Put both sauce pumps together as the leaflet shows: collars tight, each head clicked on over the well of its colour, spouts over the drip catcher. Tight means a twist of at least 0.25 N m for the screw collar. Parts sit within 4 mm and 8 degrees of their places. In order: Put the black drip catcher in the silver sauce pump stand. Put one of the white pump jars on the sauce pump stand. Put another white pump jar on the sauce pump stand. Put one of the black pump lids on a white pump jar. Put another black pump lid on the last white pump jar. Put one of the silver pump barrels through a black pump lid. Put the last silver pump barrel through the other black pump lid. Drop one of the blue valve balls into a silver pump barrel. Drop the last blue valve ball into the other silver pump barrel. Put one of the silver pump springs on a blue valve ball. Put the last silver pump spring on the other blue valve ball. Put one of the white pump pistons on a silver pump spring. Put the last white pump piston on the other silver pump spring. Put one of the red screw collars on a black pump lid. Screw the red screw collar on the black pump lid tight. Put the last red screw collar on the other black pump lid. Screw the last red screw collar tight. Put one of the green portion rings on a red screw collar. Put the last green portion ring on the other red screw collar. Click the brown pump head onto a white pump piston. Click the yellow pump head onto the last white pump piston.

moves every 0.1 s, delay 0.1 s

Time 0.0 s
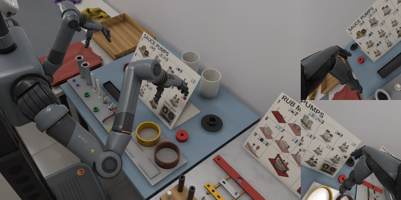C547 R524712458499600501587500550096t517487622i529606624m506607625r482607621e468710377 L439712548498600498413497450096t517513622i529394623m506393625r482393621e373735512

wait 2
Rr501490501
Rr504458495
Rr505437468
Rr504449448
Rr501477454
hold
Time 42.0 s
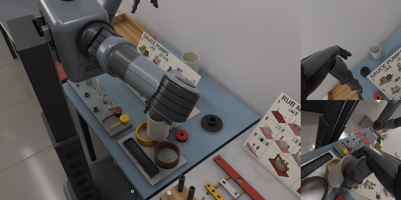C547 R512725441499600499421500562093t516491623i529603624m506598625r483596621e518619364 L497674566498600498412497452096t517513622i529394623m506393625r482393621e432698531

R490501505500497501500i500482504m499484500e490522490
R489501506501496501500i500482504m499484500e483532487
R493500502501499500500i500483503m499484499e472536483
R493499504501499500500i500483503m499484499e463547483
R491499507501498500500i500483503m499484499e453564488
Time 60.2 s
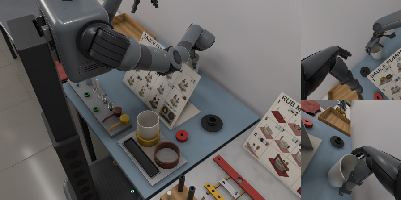C547 R558743552498600500473500596096t517484620i529609622m506611622r482612619e521669460 L497674566498600498412497452096t517513622i529394623m506393625r482393621e432698531

Rt500506502i500496502m500495502r501494502
Ri500497502m500494501r501494501
Rt499500500i500501500m500495500r500495500
Rt500498499m500496499r500495500
Rm500496500r500495500
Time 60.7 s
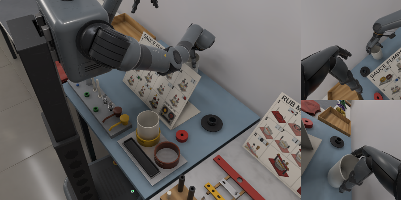C547 R558743553498600500473499596096t517486622i529607623m506603625r482603621e521669460 L497674566498600498412497452096t517513622i529394623m506393625r482393621e432698531

Rm500495500r500495500
Rt500499500m500494501r500495500
Rm500495500r500495500
Rt500507502i500495502m500499500r500501500
R500499500t500523505i499487504m500495500r500502500
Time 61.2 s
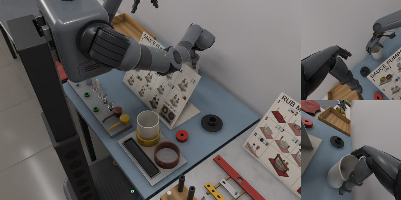C547 R558743552498600500473500596096t517484621i529607623m506598625r483596621e521669460 L497674566498600498412497452096t517513622i529394623m506393625r482393621e432698531

R500498501t501538505i499480505m500491500
R500497501t501539505i499480504m500488500
R500498500t502531504i499484503
R500496500t502528502i499483503m500486500
R499495500t503528502m500485500
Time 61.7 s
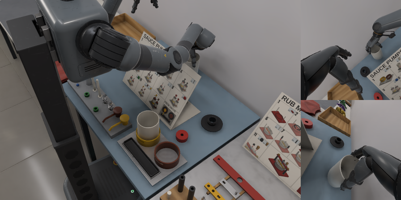C547 R558742553498600500473500596090t516494623i529601625m506600625r483597621e521669459 L497674566498600498412497452096t517513622i529394623m506393625r482393621e432698531

R499495500t503529502i499484503
R499495500t503530502i499483503m500485500
R499495500
hold
hold
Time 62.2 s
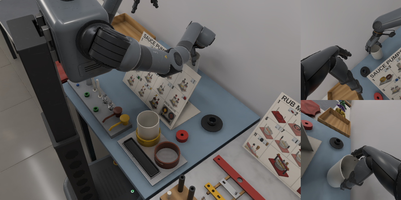C547 R558739553498600500473500596089t516494623i529601625m506599625r483597621e521670458 L497674566498600498412497452096t517513622i529394623m506393625r482393621e432698531

hold
R500499500
hold
R500496500
R500490500
R500483500
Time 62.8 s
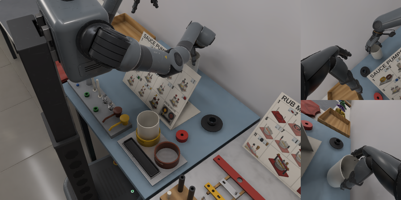C547 R558738553498600500473500596089t516495623i529601625m506599625r483597621e522670457 L497674566498600498412497452096t517513622i529394623m506393625r482393621e432698531

R499477500
R500473498
R502473494
R508478484
R516485471500498500500
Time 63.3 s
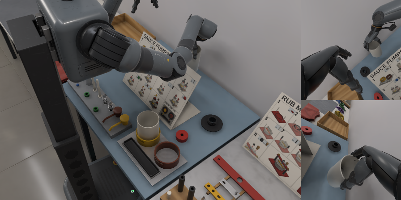C547 R558727552499600500473500596089t517495623i529601625m506599625r483597621e524670453 L497674566498600498412497452096t517513622i529394623m506393625r482393621e432698531

R522492462
R524496461500498500500
R524498461499498501500
R523498461499497501500t503528502i499483503m499484500
R522498461
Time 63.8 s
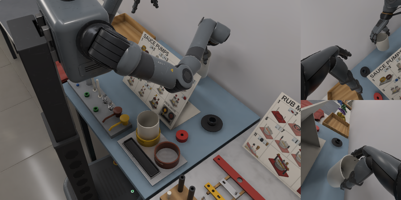C547 R570723531498600500469500595089t517495623i529601625m506599625r483597621e530672436 L497674566498600498412497452096t517513622i529394623m506393625r482393621e432698531

R522498461500498500500
R521499460500498500500e507496475
R520499459
R519500458
R518499459
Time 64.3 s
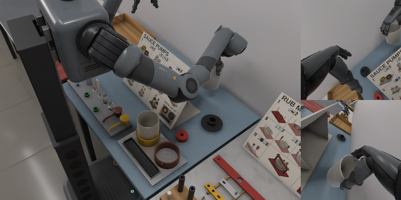C547 R582722510499600500466500594089t517494623i528600625m506599625r483597621e533671423 L497674566498600498412497452096t517513622i529394623m506393625r482393621e432698531

R518499460t501528502i500484503m499484500
R518499459
R519499458
R519501459i500484503m499484500
R518501459i500484503m499484500
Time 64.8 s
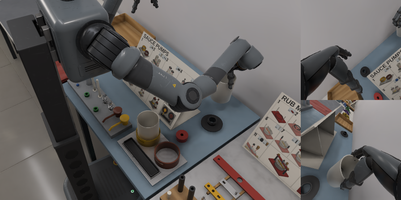C547 R592722488499600500466499594089t517494623i529601625m506599625r483597621e533669412 L497674566498600498412497452096t517513622i529394623m506393625r482393621e432698531

R516500459i500484503m499484500
R510499458i500484503m499484500
R501498457i500484503m499484500
R489499458500499500500i500484503m499484500
R478499462500498500500i500484503m499484500
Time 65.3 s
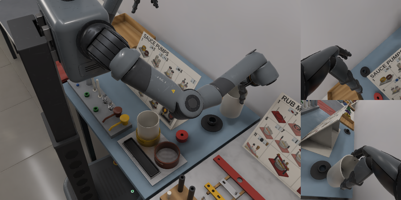C547 R597722465499600500466500594089t517495623i529601625m506599625r483597621e530668399 L497674566498600498412497452096t517513622i529394623m506393625r482393621e432698531

R468500467499498500500i500484503m499484500
R462500472i500484503m499484500
R461500475500498501500i500484503m499484500
R462500476500498501500i500484503m499484500e472495465
R462500477500498501500i500484503m499484500
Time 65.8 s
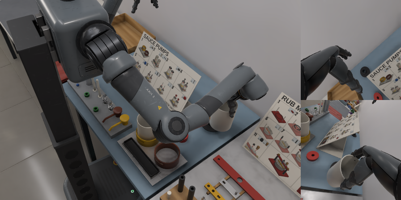C547 R581722450499600500463500593089t517495623i529601625m506599625r483597621e518669382 L497674566498600498412497452096t517513622i529394623m506393625r482393621e432698531

R462500477i500484503m499484500
R461500477500498501500t502527502i500484503m499484500
R461499476i500484503m499483500
R461499477500498501500i500484503m499484500
R462500477500498501500i500484503m499484500
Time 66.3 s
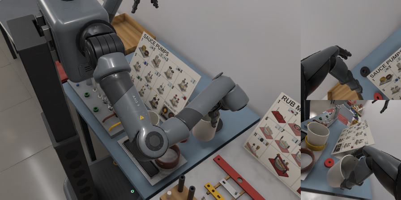C547 R558722436499600500460500592089t517494623i529601625m506599625r483597621e498664363 L497674566498600498412497452096t517513622i529394623m506393625r482393621e432698531

R463501478i500484503m499484500
R465502480500499500500i500484503m499484500
R468502483i500484503m499484500
R471503486i500484503m499484500
R473503488i500484503m499484500
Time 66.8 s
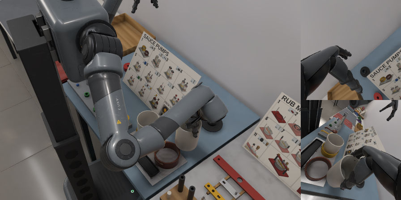C547 R541723426499600500459500591089t517494623i529601625m506599625r483597621e483659356 L497674566498600498412497452096t517513622i529394623m506393625r482393621e432698531

R475504489i500484503m499484500
R475504489i500484503m499484500
R475503489i500484503m499484500
R477502490i500484503m499483500
R482503492i500484503m499483500
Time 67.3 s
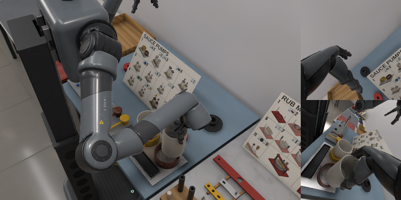C547 R526725419499600500459500591089t517494623i529601625m506599625r483597621e466654352 L497674566498600498412497452096t517513622i529394623m506393625r482393621e432698531

R489503495i500484503m499484500
Ri500484503m499484500
Ri500484503m499484500
Ri500484503m499484500
Ri500484503m499484500
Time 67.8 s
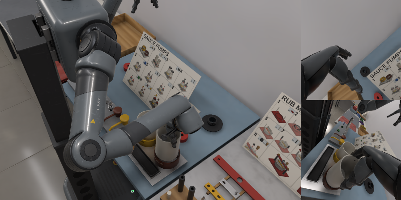C547 R522726417499600500458500591089t517494623i528601625m506599625r483597621e464653352 L497674566498600498412497452096t517513622i529394623m506393625r482393621e432698531

R499499500i500484503m499484500
Ri500484503m499484500
R499501499t501527502i500484503m499484500
R499503498501500498500i500484503m499483500
R498503498i500484503m499483500
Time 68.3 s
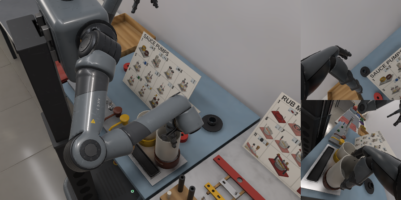C547 R522726417499600500458500591089t517494623i528601625m506599625r483597621e463653352 L497674566498600498412497452096t517513622i529394623m506393625r482393621e432698531

R498502499502500498500i501485503m498484500
R499502500i501485503m498484500
R500501500500500499500t502527502i501485503m498484500
Ri501484503m498484500
Ri501484503m498484500
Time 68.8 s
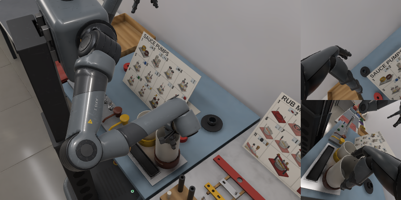C547 R522727417502600502458499591089t517494623i529601625m506599626r483597621e461653352 L497674566498600498412497452096t517513622i529394623m506393625r482393621e432698531

Ri501484503m498484500
Ri501485503m498484500
R500500500i501485503m498484500
R501502501i501485503m498484500
R502503501i501484503m498484500
R501504501i501484503m498484500
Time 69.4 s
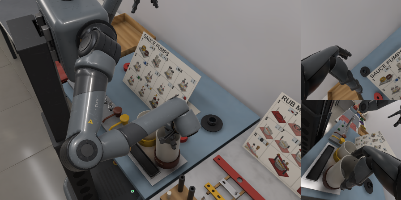C547 R522728417502600502458499591089t517494623i529601625m506598626r483597621e462653352 L497674566498600498412497452096t517513622i529394623m506393625r482393621e432698531

R500506500i501484503m498484500
R499508500i501485503m498484500
R500509500i501485503m498484500
R500510500i501485503m498484500
R499512500i501484503m498484500
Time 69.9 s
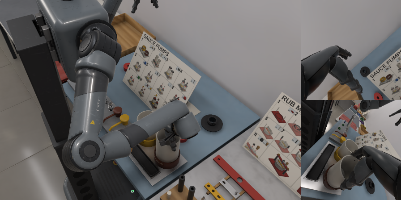C547 R522732417502600502458499591089t517494623i529601625m506598626r483597621e463655353 L497674566498600498412497452096t517513622i529394623m506393625r482393621e432698531

R499513500i501484503m498484500
R500512500i501484503m498484500
R500509500i501485503m498484500
R500506500i501485503m498484500
R500503500i501485503m498484500
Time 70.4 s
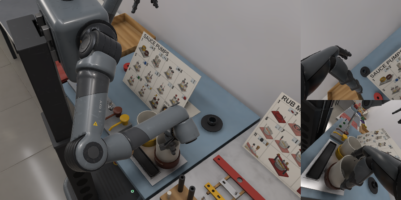C547 R522738417502600502458499591089t517494623i529601625m506598626r483597621e463657354 L497674566498600498412497452096t517513622i529394623m506393625r482393621e432698531

Ri501485503m498484500
Ri501484503m498484500
Ri501484503m498484500
Rt502520502i501488502m498488500
R500502500t501507501i500497501m499496500
Rt500499500i500501500m500501500
Ri500502499m500502500r500502500
R501501500t500499501i500501500m500502501r500503500
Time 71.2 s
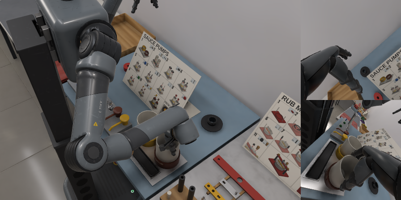C547 R522739417502600502458499591095t517490622i529603624m506599626r483598621e463658354 L497674566498600498412497452096t517513622i529394623m506393625r482393621e432698531

Rt500500501i500501500m500503501r500503500
Rt500497500i501505498m500506499r499507500
Rt500492496i502514493m500511495r499512497
Rt500492496i501511494m500509496
Rt500495496i500504497
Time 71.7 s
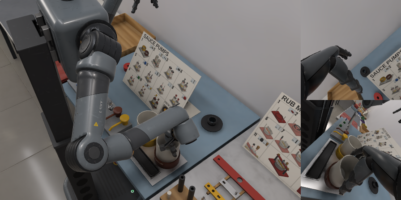C547 R522739417502600502458499591096t517482619i530614619m506610623r482610619e464658354 L497674566498600498412497452096t517513622i529394623m506393625r482393621e432698531

Rt500500499i500497501m500502499
Rt500502501
hold
hold
hold
hold
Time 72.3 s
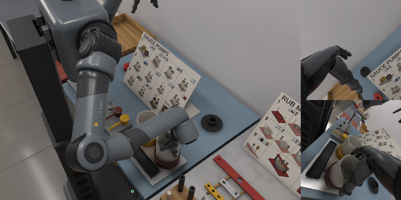C547 R522739417502600502458499591096t517482619i530611620m506612622r482612618e464658354 L497674566498600498412497452096t517513622i529394623m506393625r482393621e432698531

hold
hold
R499500500
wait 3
R500495500
R500488500
R500481500
R501477500
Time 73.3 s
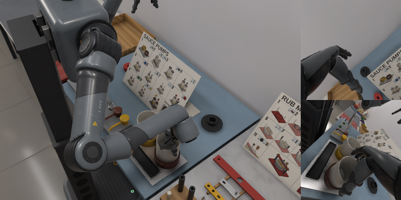C547 R522735417502600502458499591096t517482619i530611620m506612622r482612618e463657354 L497674566498600498412497452096t517513622i529394623m506393625r482393621e432698531

R506476502
R512477506500501501500
R523481511500503501500
R532485515499504502500
R535487517499504502500
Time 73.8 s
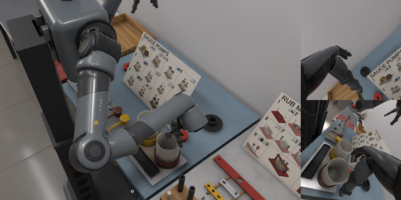C547 R529724420501600501461499592096t517482619i530611620m506612622r482612618e466655353 L497674566498600498412497452096t517513622i529394623m506393625r482393621e432698531

R533489517499504501500
R526491514499503501500
R518492509499502501500
R509495504
hold
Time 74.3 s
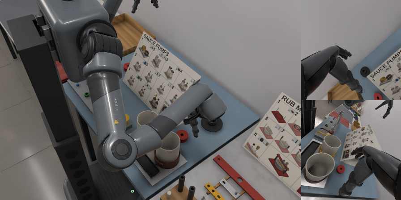C547 R543719427498600499466500594096t517482619i530611620m506612622r482612618e484659356 L497674566498600498412497452096t517513622i529394623m506393625r482393621e432698531

R500500500
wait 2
Ri500499501r500499501
Rt500502501i500498502m500499501r502478503
Rt500504502i500496503m500497502r505446491
Rt500505502i499495502m500495502r505434461
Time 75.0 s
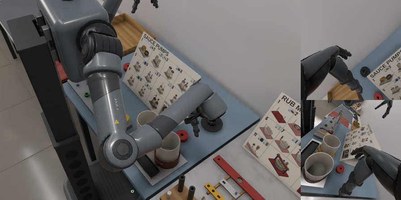C547 R543719427499600499466500594096t517483620i530611621m506612622r483598621e483659356 L497674566498600498412497452096t517513622i529394623m506393625r482393621e432698531

Rm500496502r503455450
Rt500502501r501482463
hold
Rr500499494
Rr500500495
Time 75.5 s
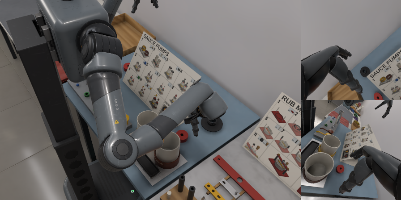C547 R543719427499600499466500594096t517487622i529602625m506607625r487540571e483659356 L497674566498600498412497452096t517513622i529394623m506393625r482393621e432698531

hold
Lr501513502
Lr504545493
Lr505560469
Lr503548451
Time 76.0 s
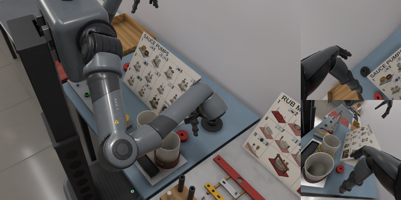C547 R543719427499600499466500594096t517487622i529602625m506607625r487540566e483659356 L497674566498600498412497452096t517513622i529394623m506393625r484411622e432698531

Lr501522455
hold
hold
Lr500500497
hold
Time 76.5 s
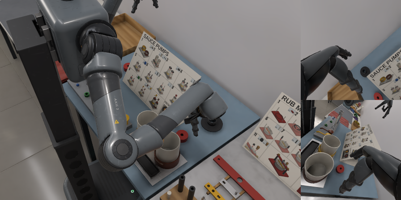C547 R543719427499600499466500594096t517487622i529602625m506607625r487540566e483659356 L497674566498600498412497452096t517513622i529394623m506393625r487460568e432698531

R502501502500501500500t500501501i500503499m500499500 L501501502500501500500t500499500i500501500m500501500
R506502506500502500500 L503505506500504500500e492500510
R511504511500504500500t500503501i500501500m500496500 L506510512500508500500t500497501e484499519
R517506516500505500500 L509515519500513500500i500501501m500502500e480497524
R521507520500506500500t500504501i500498500m500497500 L510518523500516500500t500496501i500503501m500504500
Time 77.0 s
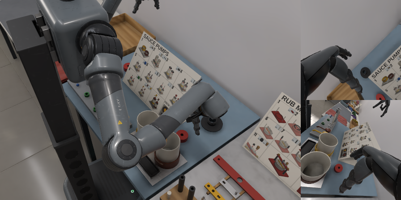C547 R548720431498600499471500596096t517490623i529603625m506604625r487540566e488661358 L500678570497600499407497462096t517510623i529395624m506394625r487460567e427697538

R522507521500507500500t500504501i500499500m500499500 L511520525500516499500t500495502i500506502m500502501
R522508520501507499500t500512503i500495502m500496501r500501499 L511520524500516499500t500498501i500503501m500501500
R522508519501507499500t500503501i500497500m500497500r500501500 L511518523500516500500t500497501i500502501m500501500
R522507519500507500500t500501500i500496500m500496500r500500501 L510518523500516500500t500487502i500505501m500507500r500500498
R522507520500507500500m500497499 L510519523500516499500t500499500i500503500m500503500r500501500
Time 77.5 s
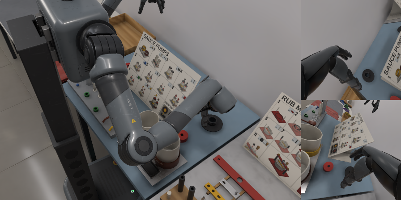C547 R558724441498600500482500598085t517497625i528597626m506600625r487541566e496666364 L505687582497600499401497489091t517506624i528400625m506397625r487460567e425695543

R522507521500507499500t500501499i500497500m500496500 L510521521500516499500t500499499i500502499m500504500r500500501
R522507521500507499500t500502499i500496500m500495500 L509522517500516499500t500502499i500500499m500504500r500500501
R521509520500507499500t500503500m500495500 L508526514500515500500t500499499i500502499
R519512518500508499500t500504500i500497500m500495500 L509532511500511500500t500498500i500502500m500501500
R516515516501507499500t500505500i500497500m500496500 L510538508500508500500t500488501i500506501m500506500r500500498
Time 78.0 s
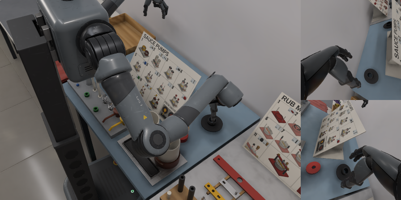C547 R571730453498600499497500600077t517499624i528592625m506593625r487540567e506673375 L511702593497600499402497519080t517501624i528405625m506404625r487460567e426692551

R512514513501504500500m500497500 L509541502500506499500t499500500i500501500m500501500r500500499
R509513511t499500500i500501500m500499500 L507542498501505499500t500498500i500503500m500504500r500500501
R507514509t500510500i500496500m500494499r500500498 L506542496501505500500t500501499i500502499m500503500r500500501
R505516507500500499500t500502500i500498500m500499500r500500499 L506542497500505500500i500503500m500505500
R504516507t500507500i500497500m500497500 L505542497500506500500t500498500i500503500
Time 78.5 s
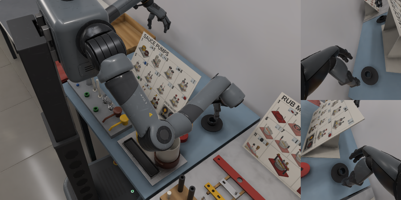C547 R576738459498600500500500600063t517508624i527588625m506587624r487540566e510677382 L515725592497600500405497530070t517496624i528410625m506410625r487460567e426693549

R503517507t500497500i500500499m500502501r500500501 L504540497500505499500t500494500i500504500m500504499r500500499
R503517507m500501500 L503535497t500500499i500501500m500501500r500500499
R502518507 L502531497t500496500i500502500m500502500
R502518507 L501528498501500500500t500502500i500499500m500499500r500500501e504502494
R502518507 L501527498r500500501
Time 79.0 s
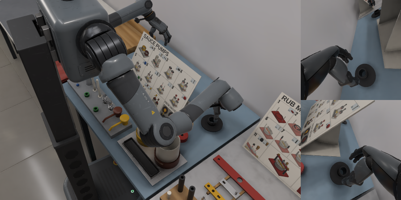C547 R577747463498600500500500600067t517505624i527588624m506589625r487540567e511680388 L517744591497600500406497534063t517493624i527413625m506413625r487460566e427694547

R502518506 L501526498
R502516505 L501524498m500499500
R501512504 L500519498
R500508503 L500512499
L500506499
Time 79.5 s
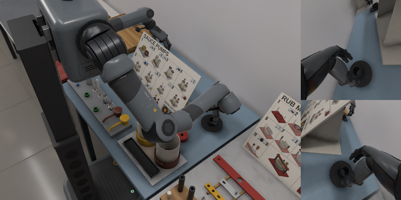C547 R578755465498600500500500600067t517505624i527588624m506589625r487540567e512682392 L517754590497600500406497534066t517494624i527412625m506412624r487460567e428694546

R499501500
hold
hold
R500505500 L500506501
R500511500 L500512501
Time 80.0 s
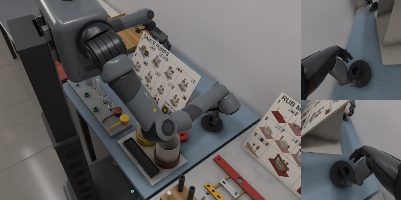C547 R578755465499600500500500600067t517505624i527588624m506589625r487540567e512682393 L517755590497600500406497534066t517494624i527412625m506412624r487460567e429694546

R500515500 L501515501
R500516500 L501514500
R500516499 L501514500
R500514499 L501513500
R500509500 L501508500
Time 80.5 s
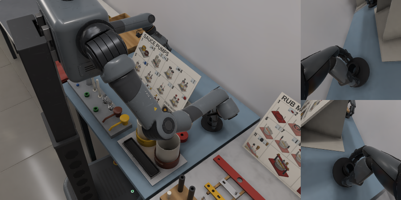C547 R578764465498600500500500600067t517505624i527588624m506589625r487540567e512683396 L518763591497600500406497534066t517494624i527412625m506412624r487460567e431693546

R500503500
hold
hold
Rt500501499i500496500m500497500 Lt500498500i500502500m500503500
Rt500503499i499493500m500495500 Lt500496500i500505500m500505500
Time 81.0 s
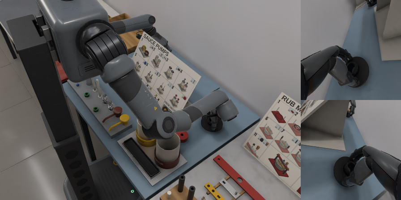C547 R578765465499600500500500600066t517505624i527588624m506588624r487540567e512684397 L518765590497600500406497534066t517494624i527412625m506412624r487460567e432693546

Rt500504500m500495500 Lt500496500m500505500
Rt500506500i499494500m500495500 Lt500496500i500505500m500505500
Rt500506500i499495500m500495500 Lt500496500i500505500m500505500
Ri499495500m500495500 Lt500496500i500505500m500505500
Rt500504500i500495500m500495500 Lt500496500i500505500m500505500
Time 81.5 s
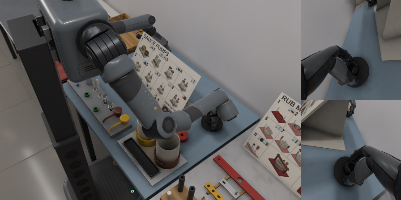C547 R578765465499600500500500600050t517513623i526578624m506580625r487540567e512684397 L518765590497600500406497534051t517488624i527420625m506421625r487460567e432693546

Rt500504500i500496500m500495500 Lt500496500i500505500m500505500
Rt500504500i500496500m500495500 Lt500496500i500505500m500505500
Rt500504500i500496500m500495500 Lt500496500i500505500m500505500
Rt500504500i500496500m500495500 Lt500496500i499505500m500505500
Rt500504500i500496500m500495500 Lt500496500i499505500m500505500
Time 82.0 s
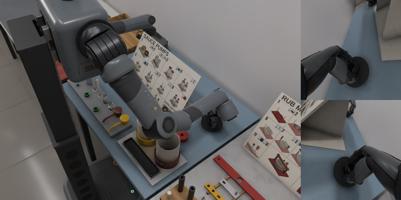C547 R578765465499600500500500600038t517517623i526572624m506573625r487540567e512684397 L518765591497600500406497534039t517483624i526427625m506428625r487460567e432693546

Rt499500500i500501500m500499500 Lt500499500i500501500m500501500
Rt500512498i500496499m500495498r500500499 Lt501487498i500506499m500505499r500500499
Rt502525494i499490498m500490496r500500497 Lt502475494i499511497m500510496r500500497
Rt503533490i499485496m500485494 Lt503466490i499516495m500515494
Rt503531491r500500497 Lt503468490r500500497
Rt503531491i499484496m500483494r500500497 Lt503467490i499518495m500516494r500500497
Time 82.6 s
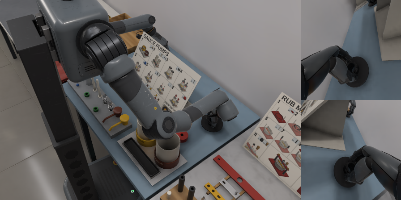C547 R578765465499600500500500600034t517521623i526571624m506571624r487540564e512684397 L518765591497600500406497534034t517480623i526429624m506430624r487460564e432693546

Rr500500497 Lr500500497
Rr500500497 Lr500500497
hold
R500499500t504532490r500501497 L500498500r500500497
R500495500 L499493500
